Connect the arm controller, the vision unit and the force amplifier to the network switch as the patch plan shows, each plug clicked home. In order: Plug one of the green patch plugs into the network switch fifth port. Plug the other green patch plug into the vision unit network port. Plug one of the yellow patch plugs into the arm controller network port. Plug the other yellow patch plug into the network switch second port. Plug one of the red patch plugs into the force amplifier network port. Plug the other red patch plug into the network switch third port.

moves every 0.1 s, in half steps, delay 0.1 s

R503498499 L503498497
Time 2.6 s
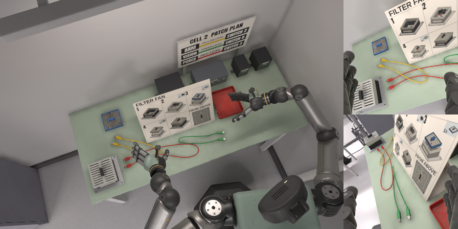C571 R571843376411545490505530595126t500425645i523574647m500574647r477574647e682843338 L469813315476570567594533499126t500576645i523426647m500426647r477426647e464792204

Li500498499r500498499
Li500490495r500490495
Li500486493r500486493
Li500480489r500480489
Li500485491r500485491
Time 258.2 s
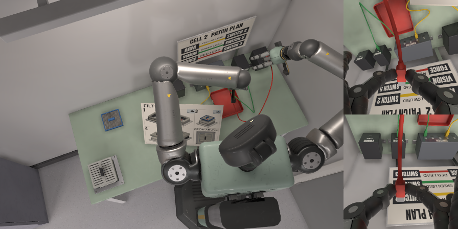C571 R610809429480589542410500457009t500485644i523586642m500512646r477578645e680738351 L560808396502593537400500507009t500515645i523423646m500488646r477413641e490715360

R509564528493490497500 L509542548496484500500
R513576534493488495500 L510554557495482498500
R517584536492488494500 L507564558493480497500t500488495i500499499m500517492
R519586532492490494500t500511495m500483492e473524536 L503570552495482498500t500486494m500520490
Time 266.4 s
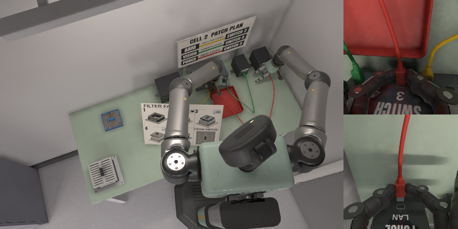C571 R636892452498599514409504458009t500485645i523586642m500512646r477577645e647779379 L552894430509599512403511479008t500514644i523413641m500488646r477413640e504781374

L487494529
L488496527502496501500
hold
Li500503501
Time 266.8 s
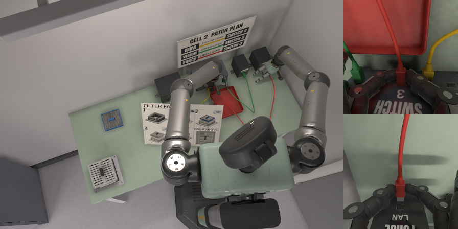C571 R636892452498599514409504458009t500485645i523586642m500512646r477577645e646780379 L552894431509599512403511481008t500514644i523418644m500488646r477414641e504782374

L488496523
L493496510
L500498496
L501498494
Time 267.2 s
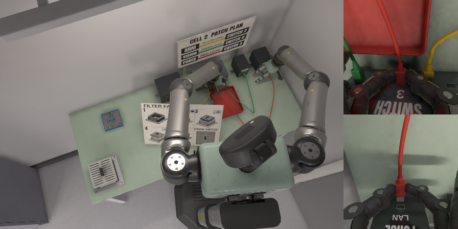C571 R636892452498599514409504458009t500485645i523586642m500512646r477577645e646780379 L552894430509599513403511480008t500514644i523420644m500488646r477415642e503781374

hold
L497496501
L496498505t500473485i500502501m500540473r500504502
L495498507t500480490i500496498m500531482r500499499
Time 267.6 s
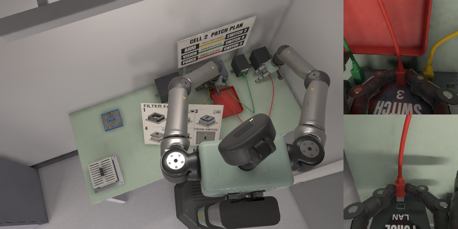C571 R636892453498599514409504458009t500485645i523586642m500512646r477577645e647779379 L552894430509599513403511480008t500514644i523420644m500488646r477415642e502781374

Lt500493497i500485491m500512494r500494496
Lt500504500i500481488m500497500r500486490
Lt500505501i500484489m500495501r500488492
Lt500505501i500490492m500495501r500489492
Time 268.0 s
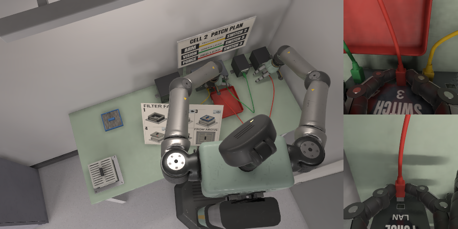C571 R636892452498599514409504458009t500485645i523586642m500512646r477577645e647779379 L552894431509599513403511479013t500516644i523402633m500486646r477406635e503781374

L495496502t500505501r500491493
L498484495t500506501m500497500r500491492e501486503
L501468487t500506501r500492492
L506452481
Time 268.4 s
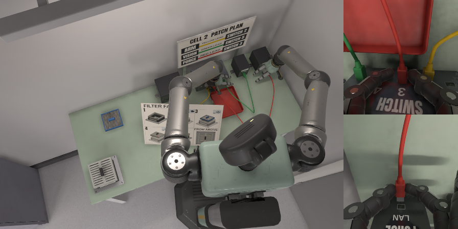C571 R636892453498599514409504458009t500485645i523586642m500512646r477577645e647779379 L553891430508599513403511478021t500521645i523398629m500482647r477396627e502777375

L505442478t500502500m500498500r500500501
L500426480504500502500t500503500m500496500r500502502
L492416483509502504500m500496500
L485406485512502508500r500502502e471428500
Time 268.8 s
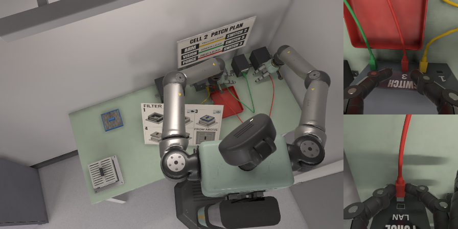C571 R636892453498599514409504458009t500485645i523586642m500512646r477577645e647779379 L553876426507598517403511479028t500524645i523398629m500478647r477397628e494767376

L476402485512502508500e471424496
L470400484512502508500t500504500m500496500e466428492
L468402484514502508500t500505500m500495500e466432487
L462404483514504508500e466432483
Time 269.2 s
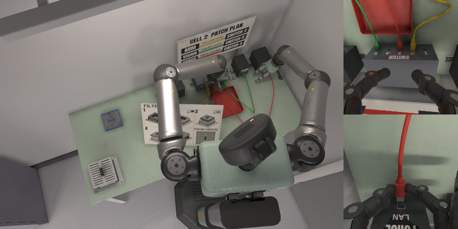C571 R636892453498599514409504458009t500485645i523586642m500512646r477577645e647779379 L547854424502596527402507481035t500527645i523398629m500475647r477397629e486750374

L455406482511506509500e463434479
L451406483509506509500e459438475
L453410482510506507500e458442471
L455416482510504507500e461448470
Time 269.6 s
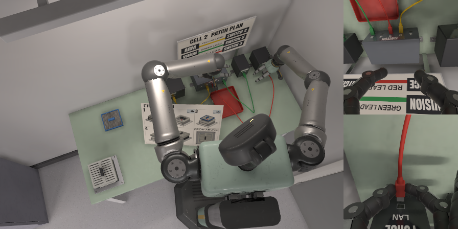C571 R636892452498599514409504458009t500485645i523586642m500512646r477577645e647779379 L537834421498594535401503486039t500529645i523398629m500473647r477397629e476735368

L459424484508504506500e467452470
L468440488507504505500
L478458490505502504500
L489478495
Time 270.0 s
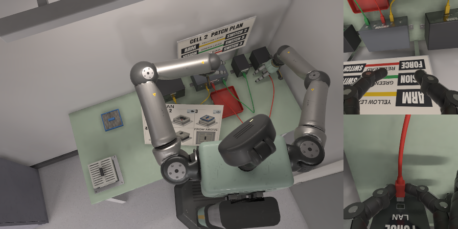C571 R636892452498599514409504458009t500485645i523586642m500512646r477577645e647779379 L530820418496591540401500489039t500530645i523398629m500472647r477397629e470726362

L495492498502500501500
hold
L499500497500500500500
hold
hold
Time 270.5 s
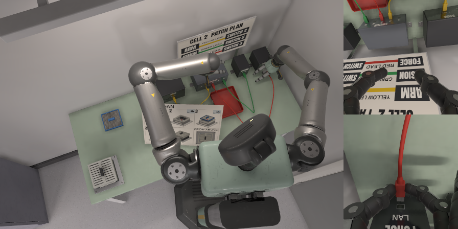C571 R636892452498599514409504458009t500485645i523586642m500512646r477577645e647779379 L530820418495591541401500489039t500530645i523398629m500472647r477397629e470726361

hold
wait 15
R496498505501502503500t500511495m500481491
R492500512502502505500t500512495
R492500514t500513495m500480490
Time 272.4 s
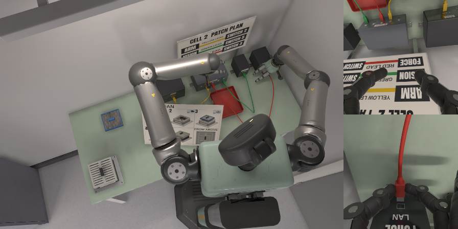C571 R635892454497599515409503459009t500485644i523586642m500512646r477577645e646780379 L530820418495591541401500489039t500530645i523398629m500472647r477397629e470726361

R492500512
R493498510
R493496510
R493496510
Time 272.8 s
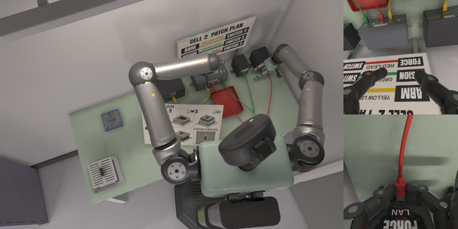C571 R634893457496599515409502459009t500485644i523586642m500512646r477577645e641782380 L530820419495591541401500489039t500530645i523398629m500472647r477397629e470726361

R492496512
R491496516t500515494m500475487
R490496517t500518492m500471484
R488494521t500520490m500468480
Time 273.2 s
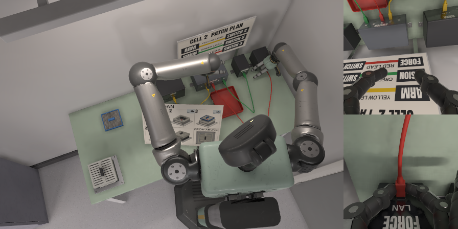C571 R634893459496599514409502459009t500486644i523586642m500512646r477577645e634786381 L530820418495591541401500489039t500530645i523398629m500472647r477397629e470726362

R489494519t500523488m500464477
R492494512t500525486m500461474
R491492509504500500500t500527485m500460473
hold
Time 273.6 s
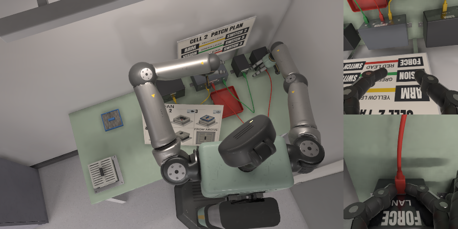C571 R633893461496599514409502460008t500486644i523586642m500512645r477577645e628789381 L530820418496591541401500489039t500530645i523398629m500472647r477397629e470726362

hold
hold
R497494503
R499496497t500520490m500468482
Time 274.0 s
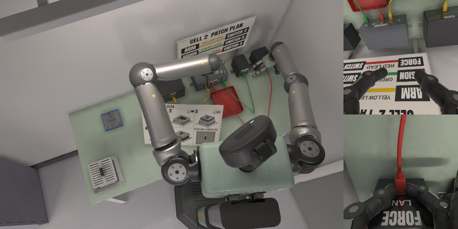C571 R633893461496599514408502460008t500487644i523586642m500512645r477577645e630788381 L530820418495591541401500489039t500530645i523398629m500472647r477397629e470726362

R499496497t500507497i500501500m500488495
Rt500499500m500500501
R496496498m500500499
Rt500499500m500500499
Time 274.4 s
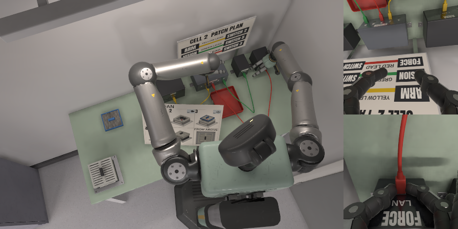C571 R633893461496599515409502460011t500486644i523586642m500514646r477577645e632787381 L530820418495591541401500489039t500530645i523398629m500472647r477397629e470726361

Rt500499500i500498501m500500499
Rt500497500i500502499m500501500r500505498
Ri500503498m500501500
R499500493501500503500t500496500i500502499
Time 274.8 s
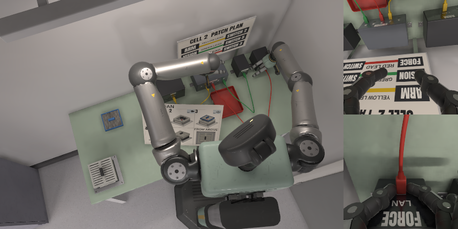C571 R633893461496599515409502460013t500485644i523589640m500516646r477580643e633787381 L530820418495591541401500489039t500530645i523398629m500472647r477397629e470726362

R504504482508502506500t500496501i500501500
R507502475517504510500e610494468
R508492477518504513500i500503498r500502499
R506490487510502507500t500500501i500507495r500509495
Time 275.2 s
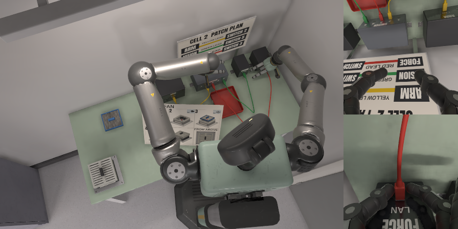C571 R634894458490596525408500462017t500481644i523588641m500516646r477582643e652785376 L530820419496591541401500489039t500530645i523398629m500472647r477397629e469726361

Ri500509493m500501500r500514492
Ri500509493r500513492
Rt500502500i500510491m500498501r500513490
Rt500505500m500497501
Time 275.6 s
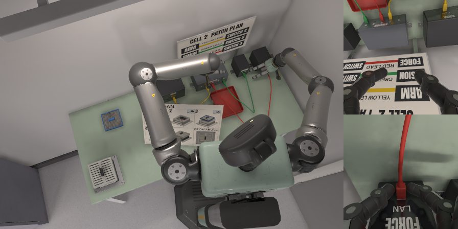C571 R634893458490596526408500462017t500482645i523596635m500516646r477597634e653785375 L529820419496591541401500489039t500530645i523398629m500472647r477397629e470726361

Rt500505500i500507494m500496500r500506495
Rt500505500m500495500
Rt500501499m500498499
Rt500510496i500501499m500483493r500497502
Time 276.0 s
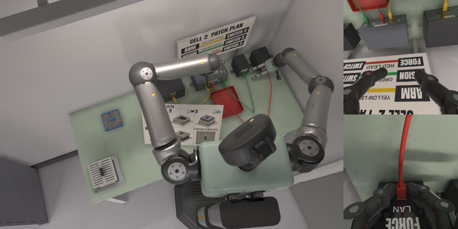C571 R634893458490596526408500462012t500485645i523601631m500514647r477603629e653785375 L530820418495591541401500489039t500530645i523398629m500472647r477397629e470726361

Rt500520490i500498502m500468482r500495505
Rt500529483i500494505m500459471r500494505
R499496497500502500500i500493505m500460472r500494505
R497496501i500493505m500460472r500492506
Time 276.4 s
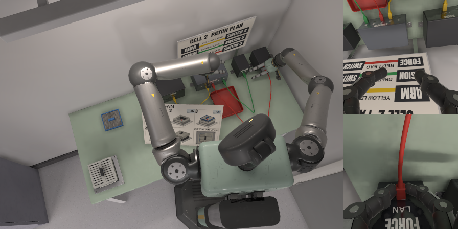C571 R634893458490596525407500462008t500487644i523595635m500512646r477595635e653785375 L530820419495591541401500489039t500530645i523398629m500472647r477397629e470726361

R496494505500504500500i500494504r500495504
R494494508t500527485i500493504r500497502
R492494514i500493504
R489492519i500493504
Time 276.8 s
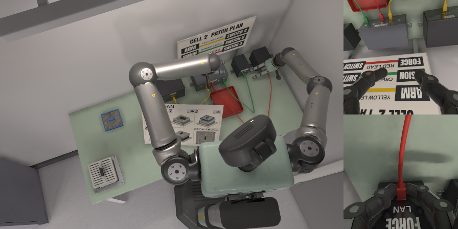C571 R634893458489596525407500462008t500487644i523587641m500512646r477592638e651785376 L530819418495591541401500489039t500530645i523398629m500472647r477397629e470726361

R488492523i500493504
Ri500494503r500495503
hold
Ri500497501r500494504
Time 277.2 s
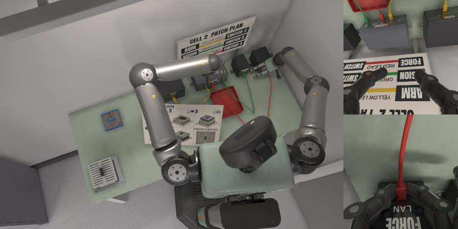C571 R634893459489597524408499461008t500487644i523580644m500512646r477593637e649786376 L530819418495591541401500489039t500530645i523398629m500472647r477397629e470726362

hold
R492494512504508500500
R498494499
R502496490
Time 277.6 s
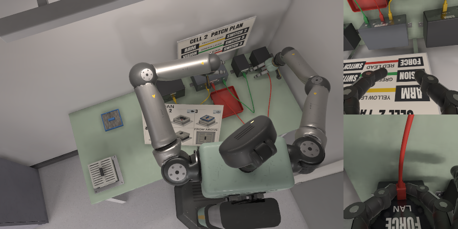C571 R634893458489596525408500461008t500487644i523578645m500512646r477592638e651785376 L530820418495591541401500489039t500530645i523398629m500472647r477397629e470726362

R501496492
R498496495
R497496501
R497496503t500516493m500475488r500497502
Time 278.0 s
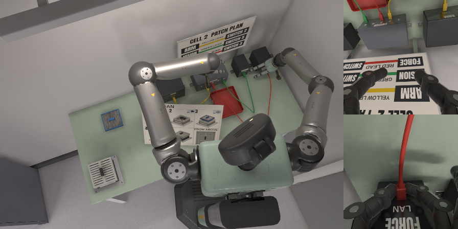C571 R634893458489596526408500462008t500487644i523578645m500512646r477592638e653785375 L530820419495591541401500489039t500530645i523398629m500472647r477397629e469726361

Rt500501499m500497499r500499500
Rt500499500m500501500r500499500
Rr500500501
Rt500499500
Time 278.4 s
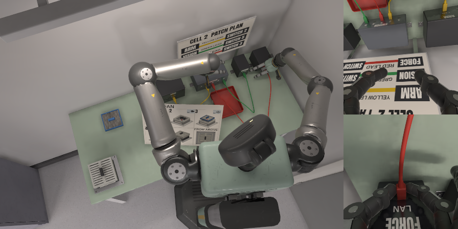C571 R634893458490596526407500462013t500485644i523578645m500515647r477593637e652785375 L530820418495591541401500489039t500530645i523398629m500472647r477397629e470726361

R497496501m500500499
Rt500498499m500500499
hold
R499490497t500499500
R502476486
R506460476t500499501m500501500r500498502
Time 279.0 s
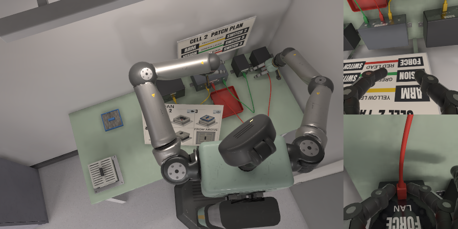C571 R634891457490596526407500463015t500483644i523578645m500516646r477592637e655783374 L530820419496591541401500489039t500530645i523398629m500472647r477397629e470726361

R507448470t500499500r500500501
R496450461498498499500t500498500i500511494m500502500r500504497
R478464442496492498500i500516491m500502500r500505496
R462480424495488498500t500498501i500516490
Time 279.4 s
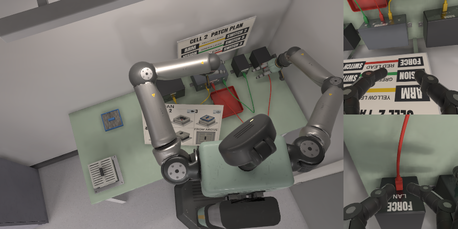C571 R633882449490596525408501461018t500482644i523587640m500517646r477593637e665777369 L530820418495591541401500489039t500530645i523398629m500472647r477397629e470726361

R451490413495486498500i500514490
R446492406493486497500r500504497e523486484
R444492403493486497500t500499500i500507495r500504497e516490488
R446492404493484497500r500504497e510490493
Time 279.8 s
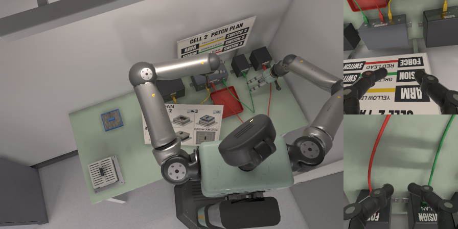C571 R622880429490598520412501452020t500480645i523601631m500518646r477597634e672774365 L530820418495591541401500489039t500530645i523398629m500472647r477397629e470726361

R446494404493484497500r500504496
R446494406493486497500r500504496
R444492405493486497500
R444492403493484497500
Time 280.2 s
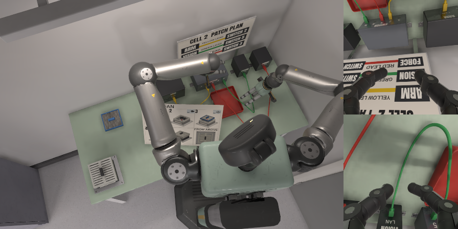C571 R610879408491599514418500442021t500480645i523602629m500518646r477597634e673773364 L530820418495591541401500489039t500530645i523398629m500472647r477397629e470726361

R446492404493484495500
R446494404493484495500
R444494405493484495500e469504526
R444494405493486495500e458504532
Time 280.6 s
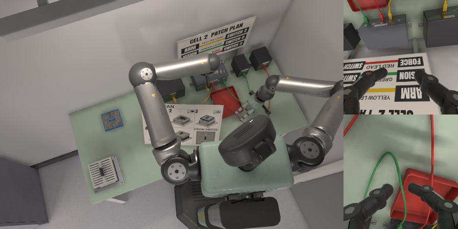C571 R599878388493599509426500433021t500480645i523602629m500518646r477597634e669775367 L530820418495591541401500489039t500530645i523398629m500472647r477397629e470726361

R443494407495486496500r500504496e450506535
R442498409495488496500
R438500409493488495500
R432502413495490498500
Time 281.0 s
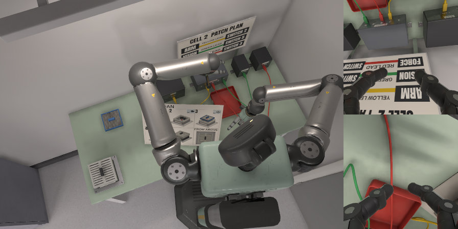C571 R586878368495600504433500426021t500480645i523602629m500518646r477597634e655777375 L530820418495591541401500489039t500530645i523398629m500472647r477397629e470726362

R427506417495492498500r500504497e400522539
R425510423495492498500e378506538
R421512426496494498500e375508530
R420512429r500504496e380524514
